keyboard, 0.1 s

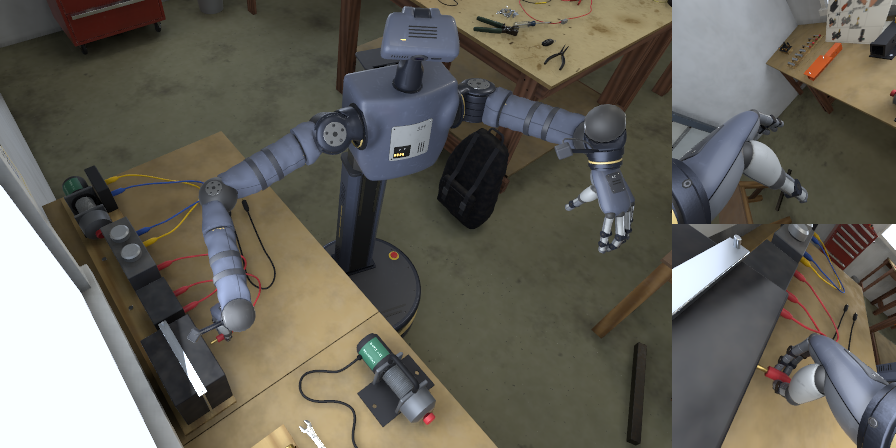R -235 1188 548, 1 99 -15, -52 13 84, 11, tips 16 33 124, 24 58 126, 6 60 125, -10 43 56, -22 41 51. L 577 787 626, 0 100 0, -36 0 93, 96, tips 15 12 123, 21 -106 124, 4 -106 125, -13 -107 122, -28 -104 102. Base. Camera 1248, 4 79 61, 100 -5 0

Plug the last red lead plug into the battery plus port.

R> a2 s2 x11
